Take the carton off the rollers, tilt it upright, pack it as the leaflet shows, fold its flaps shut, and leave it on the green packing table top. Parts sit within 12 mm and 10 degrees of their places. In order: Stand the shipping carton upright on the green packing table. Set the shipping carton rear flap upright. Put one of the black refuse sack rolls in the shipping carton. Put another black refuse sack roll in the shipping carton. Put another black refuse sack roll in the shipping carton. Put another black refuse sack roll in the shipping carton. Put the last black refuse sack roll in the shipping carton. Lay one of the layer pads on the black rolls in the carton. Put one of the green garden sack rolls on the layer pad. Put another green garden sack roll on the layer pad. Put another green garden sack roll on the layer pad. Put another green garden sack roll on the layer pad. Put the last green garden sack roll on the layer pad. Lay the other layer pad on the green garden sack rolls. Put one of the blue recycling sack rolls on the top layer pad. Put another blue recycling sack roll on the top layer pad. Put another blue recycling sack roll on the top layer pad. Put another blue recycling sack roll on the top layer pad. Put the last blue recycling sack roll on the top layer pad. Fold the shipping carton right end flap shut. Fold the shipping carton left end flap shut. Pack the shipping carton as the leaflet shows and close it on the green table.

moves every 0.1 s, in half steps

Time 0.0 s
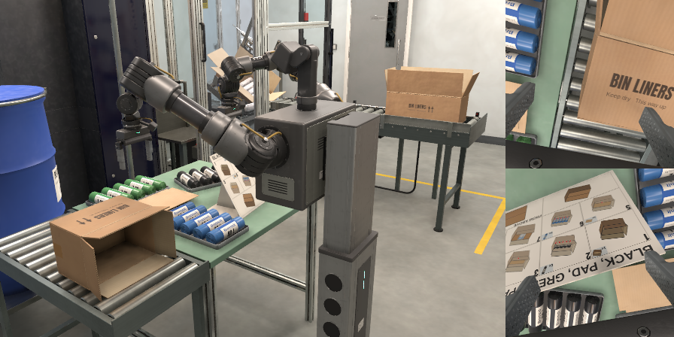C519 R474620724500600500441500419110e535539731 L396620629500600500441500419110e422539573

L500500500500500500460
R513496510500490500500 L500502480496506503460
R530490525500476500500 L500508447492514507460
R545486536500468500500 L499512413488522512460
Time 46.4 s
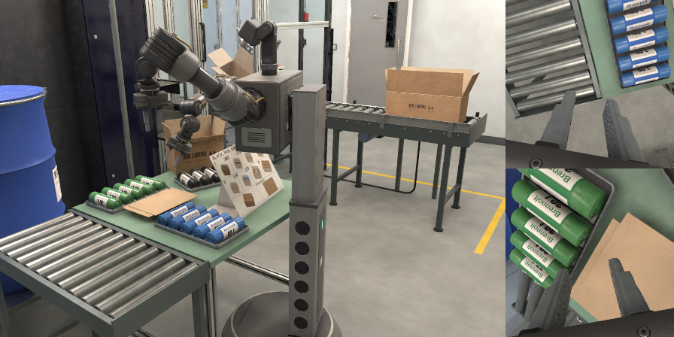C519 R397663762447585495585553504040e458580817 L412591637500600500590500543030e437519581

R453470502494524532500
R455470506495524531500
R457470511495524529500e497510492
R459468512497524530500e493508490
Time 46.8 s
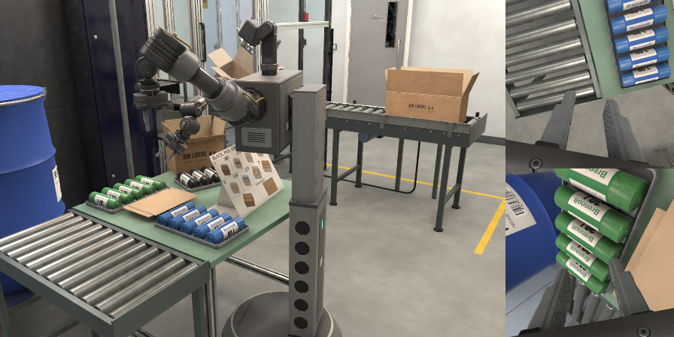C519 R387657763430572503571569488040e458583817 L412591637500600500590500543030e437519581

R463468518500526533500e493508488
R468470521501526531500e493512488
R471468524503526532500
R475468526504524530500
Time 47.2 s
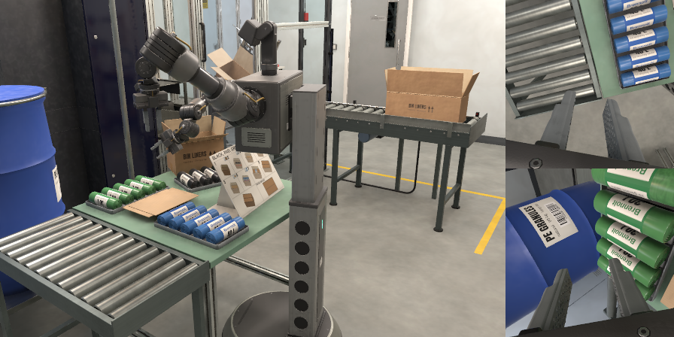C519 R380650767418555517551583477040e456585814 L412591637500600500590500543030e437519581

R478468527504524530500
R481470526504524529500
R488480516504516520500
hold
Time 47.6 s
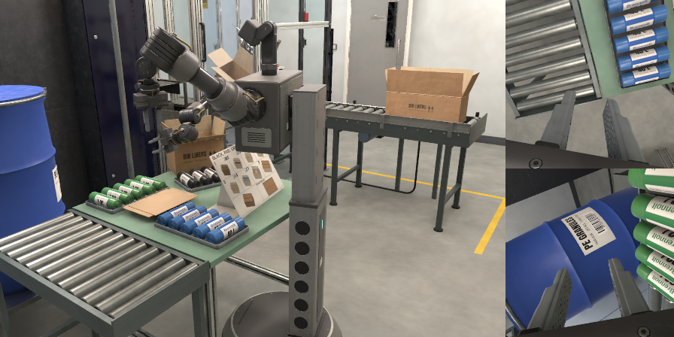C519 R376645771413540530532591473040e455588812 L412591637500600500590500543030e437519581

hold
hold
B500500499
B498500491
B494500477
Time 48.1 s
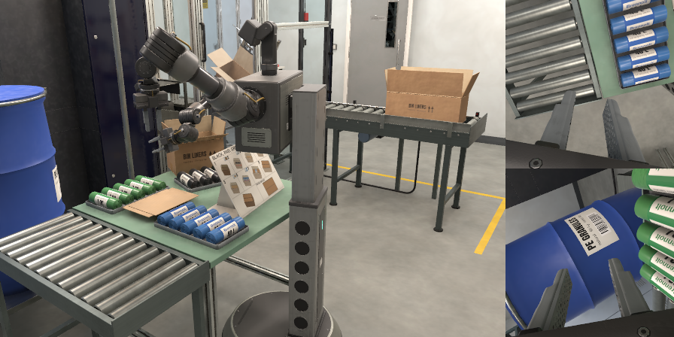C519 R377644772413538532530592473040e456588812 L411591638500600500590500543030e436519581

R503500504 B490500460
L505498504 B486501445
L504496506 B484501434
R505500504 L502498505 B482501428
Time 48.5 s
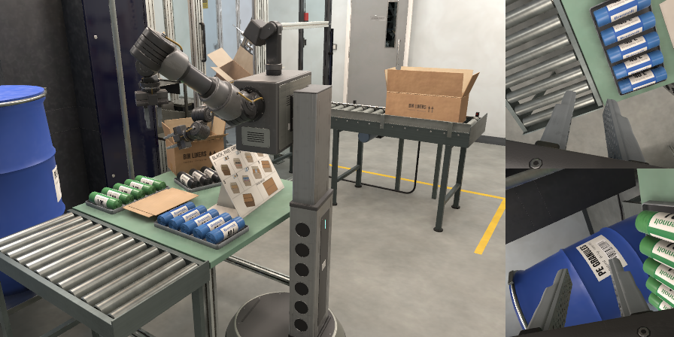C519 R395645791419538544526592469040e478588819 L410591653500600500596500529030e426519593

R502500501500502500500 B481501426
B482501428
B484501436
B486501447
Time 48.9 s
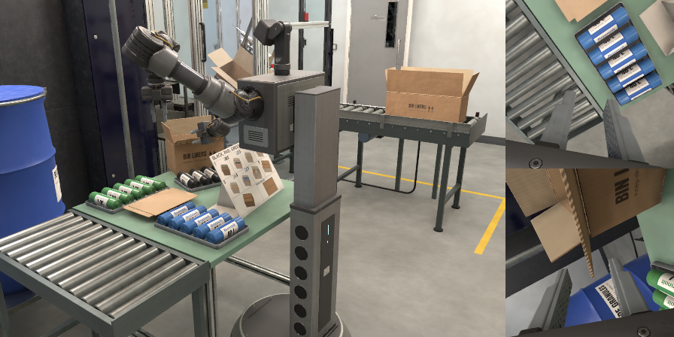C519 R424645813429538560519592465040e511589823 L411591675500600500600500510030e414519613

B490500462
R496500498 L499500497 B495500478
R495500497
R493500497500498500500 L495502496
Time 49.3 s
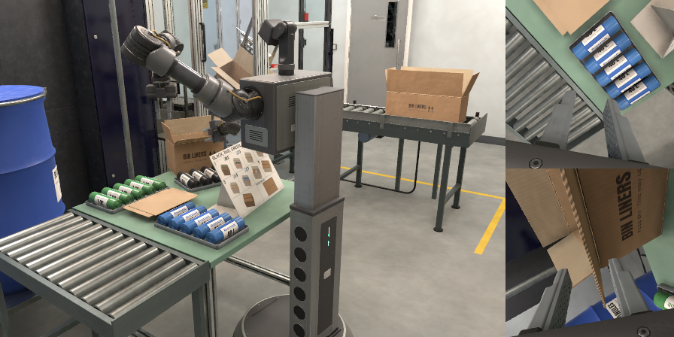C519 R436644819434538565516592463040e524589823 L412591683500600500600500502030e411519621

hold
hold
hold
hold
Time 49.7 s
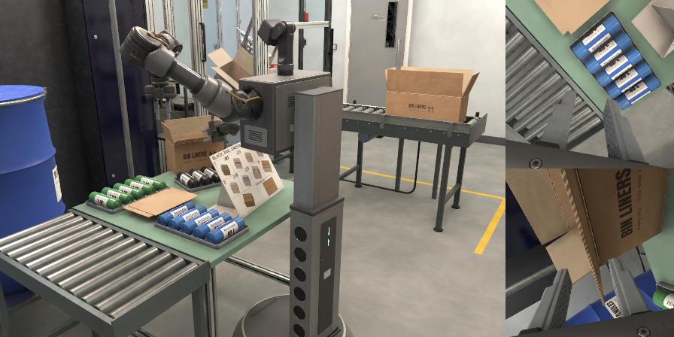C519 R435644819433538564517592463040e523588823 L412591682500600500600500502030e411519620

hold
hold
R487512523
R477526549
